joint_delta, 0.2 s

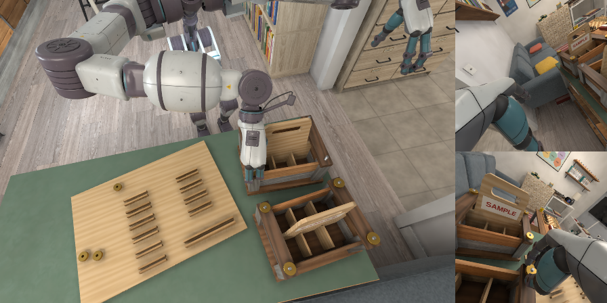R joints 140 25 -103 98 65 -88 102, 827 -20 911, 1 0 -100, 88 -48 0, 17, tips 19 40 153, 34 76 154, 8 79 155. L joints 83 72 -14 111 72 -93 24, 680 499 1045, 0 1 -100, -100 -1 0, 119, tips 21 14 152, 30 -130 154, 6 -130 154. Torso joints 282. Camera 1088 -155 1523, -49 11 -86, 34 94 -7

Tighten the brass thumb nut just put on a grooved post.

R497485503483513462541486t508532487i497485494m500483492 L500500500501500500501500
